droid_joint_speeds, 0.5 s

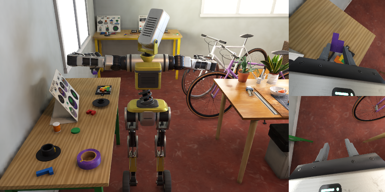R joints 56 68 -62 78 -95 48 -11, 566 -441 116, 57 16 -81, 27 -96 0, 51. L joints 42 98 -52 126 -124 61 67, 407 447 184, 53 25 -81, 42 -91 0, 40. Torso joints 448. Base. Camera -1592 63 951, 89 -2 -45, -2 -100 0

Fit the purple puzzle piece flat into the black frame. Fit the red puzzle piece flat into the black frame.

[0.00, 0.00, 0.00, 0.00, 0.00, 0.00, 0.00, 0.53, -0.11, -0.03, -0.04, -0.49, 0.98, -0.69, -1.92, 0.73, 0.000, 0.000, 0.000, 0.000]
